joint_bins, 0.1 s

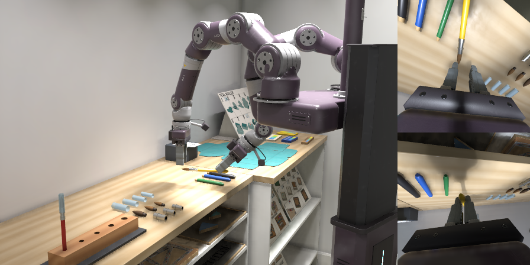R joints -41 63 31 97 1 -56 0, 393 93 940, 54 45 -71, -64 77 0, 10. L joints 1 53 30 72 -1 24 38, 496 196 967, 1 1 -100, -61 79 0, 29. Torso joints 924. Base. Camera -739 1174 1396, 74 -64 -20, -65 -76 0

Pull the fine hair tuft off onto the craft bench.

128 128 128 128 128 128 128 1 127 131 128 126 130 128 128 79 128 128 128 128
